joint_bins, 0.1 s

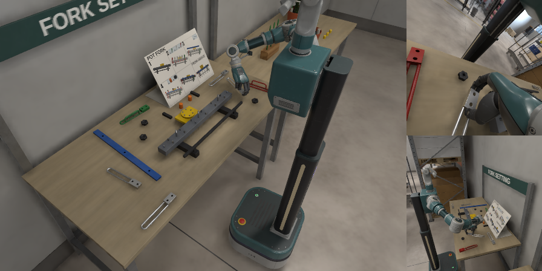R joints 61 64 -86 98 109 -86 -118, 367 -262 52, 0 0 -100, -83 55 0, 43, tips 15 18 124, 24 76 125, 7 76 125, -10 42 56, -22 42 51. Torso joints 780. Base. Camera -163 1052 1074, 37 -61 -70, -86 -51 0

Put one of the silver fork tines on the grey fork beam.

129 134 131 134 132 134 143 76 128 128 128 128 128 128 128 128 128 128 128 128 128 128 128 128 128 128 128
